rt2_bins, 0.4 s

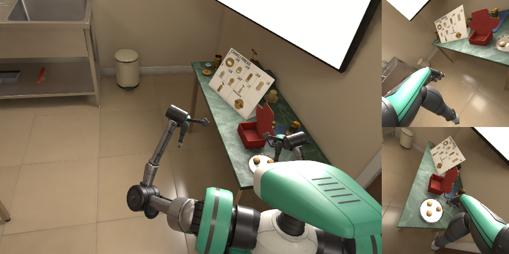R 522 -38 1008, 0 0 -100, 100 0 0, 96, tips 15 -12 123, 21 106 124, 4 106 125, -13 107 122, -28 104 102. L 454 374 1076, 0 0 -100, -100 0 0, 96, tips 15 12 123, 21 -106 124, 4 -106 125, -13 -107 122, -28 -104 102. Base. Camera -384 261 1920, 73 7 -68, 19 -98 10

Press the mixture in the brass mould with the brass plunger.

0 128 128 128 128 128 128 0 128 128 128 128 128 128 128 128 128 128 128 128 128 128 128 128 128 128 128 128 128 0 128 128 128 128 128 128 128 128 128 128 128 128 128 128 128 134 90 109
